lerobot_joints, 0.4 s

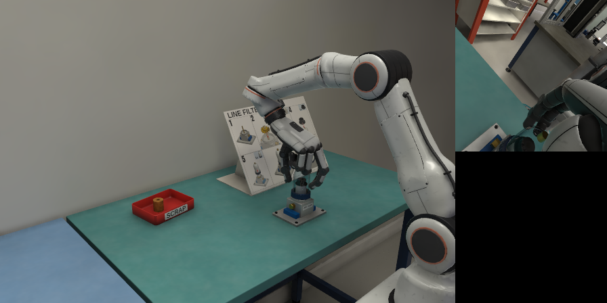R joints 6 26 83 -64 135 107, 523 -115 118, -3 1 -100, -96 -29 2, 60, tips 21 25 176, 34 106 178, 9 106 177, -14 58 89, -31 57 79. Torso joints 437. Base. Camera -217 821 614, 71 -62 -33, -66 -76 0
{"j1.pos": 5.6, "j2.pos": 26.4, "j3.pos": 83.0, "j4.pos": -64.2, "j5.pos": 135.3, "j6.pos": 107.3, "grip.pos": 44, "thumb_x.pos": 21.1, "thumb_y.pos": 25.2, "thumb_z.pos": 176.4, "index_x.pos": 33.7, "index_y.pos": 106.4, "index_z.pos": 177.8, "middle_x.pos": 9.0, "middle_y.pos": 106.1, "middle_z.pos": 177.3, "ring_x.pos": -14.4, "ring_y.pos": 57.8, "ring_z.pos": 89.1, "little_x.pos": -31.0, "little_y.pos": 57.0, "little_z.pos": 78.8, "t1.pos": 437.4, "forward.pos": 0.0, "left.pos": 0.0, "turn_left.pos": 0.0}

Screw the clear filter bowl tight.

{"j1.pos": -2.8, "j2.pos": 10.8, "j3.pos": 104.9, "j4.pos": -66.6, "j5.pos": 100.8, "j6.pos": 92.6, "grip.pos": 44, "thumb_x.pos": 21.3, "thumb_y.pos": 25.8, "thumb_z.pos": 176.4, "index_x.pos": 33.7, "index_y.pos": 106.7, "index_z.pos": 177.7, "middle_x.pos": 9.0, "middle_y.pos": 107.1, "middle_z.pos": 178.3, "ring_x.pos": -14.3, "ring_y.pos": 57.7, "ring_z.pos": 93.1, "little_x.pos": -30.3, "little_y.pos": 56.7, "little_z.pos": 82.5, "t1.pos": 437.3, "forward.pos": 0.0, "left.pos": -0.1, "turn_left.pos": 0.0}
